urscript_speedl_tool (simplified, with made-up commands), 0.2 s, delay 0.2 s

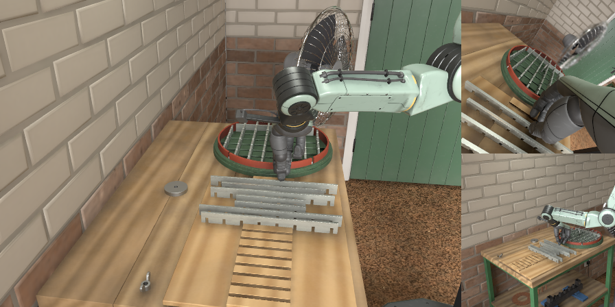R 114 461 845, 0 100 1, 16 -1 99, 8, tips 19 43 149, 30 70 150, 8 70 149, -13 48 79. Base. Camera 514, 0 44 90, 100 1 0

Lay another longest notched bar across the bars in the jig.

speedl(in_tool([0.001, -0.001, 0.000, 0.00, 0.00, 0.00]), a=5)
rq_move(237)
set_thumb([0.000, 0.000, 0.000])
set_index([0.000, 0.000, 0.000])
set_middle([0.000, 0.000, 0.000])
set_ring([0.000, 0.000, 0.000])
set_base([0.000, 0.000, 0.00])
